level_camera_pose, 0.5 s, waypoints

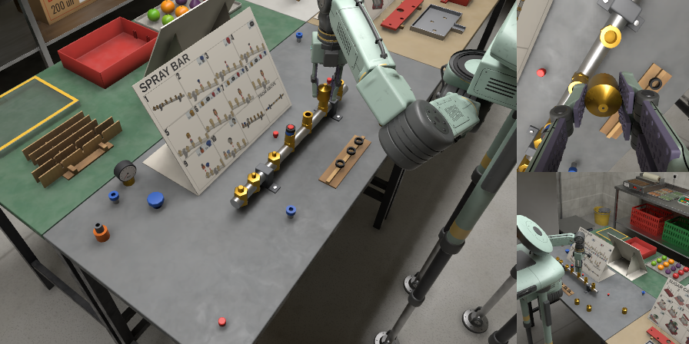R 168 677 881, 1 100 0, 100 -1 -5, 32. Base. Camera 830, 0 75 67, 100 0 0
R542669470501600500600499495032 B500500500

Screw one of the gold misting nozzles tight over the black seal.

R521666449500600500596500530024
